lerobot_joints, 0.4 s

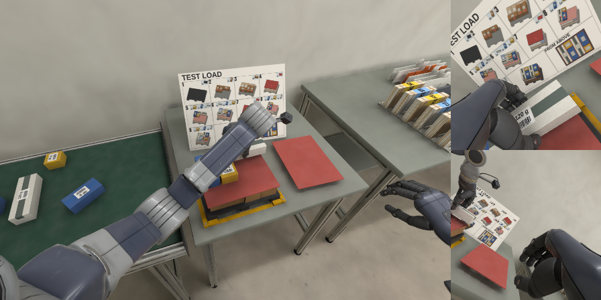R joints 82 11 -25 103 84 -85 -66, 431 -361 172, 64 30 -71, 64 30 71, 23, tips 15 28 125, 21 65 126, 4 65 125, -12 66 121, -28 67 110. L joints -11 53 -31 66 -7 -94 59, 614 18 126, 0 0 -100, -91 -41 0, 49, tips 15 -13 125, 21 -78 125, 4 -78 125, -13 -77 122, -27 -77 109. Torso joints 580. Base. Camera 113 9 642, 68 9 -73, 12 -99 0
{"right_j1.pos": 82.0, "right_j2.pos": 11.1, "right_j3.pos": -24.8, "right_j4.pos": 103.2, "right_j5.pos": 84.2, "right_j6.pos": -84.9, "right_j7.pos": -65.6, "right_grip.pos": 24, "right_thumb_x.pos": 14.9, "right_thumb_y.pos": 27.7, "right_thumb_z.pos": 124.9, "right_index_x.pos": 21.2, "right_index_y.pos": 65.4, "right_index_z.pos": 125.7, "right_middle_x.pos": 3.9, "right_middle_y.pos": 65.3, "right_middle_z.pos": 125.2, "right_ring_x.pos": -12.4, "right_ring_y.pos": 66.2, "right_ring_z.pos": 121.2, "right_little_x.pos": -27.8, "right_little_y.pos": 67.3, "right_little_z.pos": 109.6, "left_j1.pos": -11.4, "left_j2.pos": 53.0, "left_j3.pos": -31.4, "left_j4.pos": 65.6, "left_j5.pos": -7.0, "left_j6.pos": -94.2, "left_j7.pos": 58.8, "left_grip.pos": 51, "left_thumb_x.pos": 15.1, "left_thumb_y.pos": -13.2, "left_thumb_z.pos": 124.5, "left_index_x.pos": 21.0, "left_index_y.pos": -77.5, "left_index_z.pos": 125.5, "left_middle_x.pos": 4.5, "left_middle_y.pos": -77.8, "left_middle_z.pos": 125.0, "left_ring_x.pos": -12.8, "left_ring_y.pos": -77.3, "left_ring_z.pos": 122.1, "left_little_x.pos": -27.5, "left_little_y.pos": -77.1, "left_little_z.pos": 109.2, "t1.pos": 580.0, "forward.pos": 0.0, "left.pos": 0.0, "turn_left.pos": 0.0}

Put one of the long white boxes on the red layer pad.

{"right_j1.pos": 82.0, "right_j2.pos": 11.1, "right_j3.pos": -24.8, "right_j4.pos": 103.2, "right_j5.pos": 84.2, "right_j6.pos": -84.9, "right_j7.pos": -65.6, "right_grip.pos": 23, "right_thumb_x.pos": 14.9, "right_thumb_y.pos": 27.8, "right_thumb_z.pos": 124.8, "right_index_x.pos": 21.2, "right_index_y.pos": 65.5, "right_index_z.pos": 125.7, "right_middle_x.pos": 3.9, "right_middle_y.pos": 64.6, "right_middle_z.pos": 125.2, "right_ring_x.pos": -12.5, "right_ring_y.pos": 66.2, "right_ring_z.pos": 121.2, "right_little_x.pos": -27.7, "right_little_y.pos": 66.6, "right_little_z.pos": 109.6, "left_j1.pos": -11.1, "left_j2.pos": 52.8, "left_j3.pos": -31.4, "left_j4.pos": 66.0, "left_j5.pos": -7.0, "left_j6.pos": -94.3, "left_j7.pos": 58.5, "left_grip.pos": 36, "left_thumb_x.pos": 16.0, "left_thumb_y.pos": -24.2, "left_thumb_z.pos": 123.5, "left_index_x.pos": 20.9, "left_index_y.pos": -71.5, "left_index_z.pos": 124.4, "left_middle_x.pos": 4.8, "left_middle_y.pos": -75.7, "left_middle_z.pos": 125.0, "left_ring_x.pos": -12.7, "left_ring_y.pos": -76.4, "left_ring_z.pos": 121.8, "left_little_x.pos": -27.3, "left_little_y.pos": -77.5, "left_little_z.pos": 109.3, "t1.pos": 580.1, "forward.pos": 0.1, "left.pos": -0.1, "turn_left.pos": 0.0}
